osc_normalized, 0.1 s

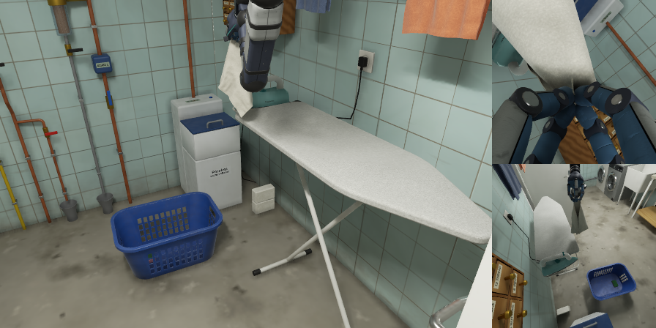R 232 440 1239, 37 69 -62, 22 59 78, 5, tips 0 -10 147, 10 0 147, 0 11 147, -9 1 146. Base. Camera -662 -754 1466, 54 70 -47, 79 -62 -2

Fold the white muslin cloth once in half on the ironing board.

[0.000, 0.000, 0.000, 0.000, 0.000, 0.000, 1.00, 0.000, 0.000, 0.000, 0.000, 0.000, 0.000, 0.000, 0.000, 0.000, 0.000, 0.000, 0.000, 0.000, 0.000, 0.000]
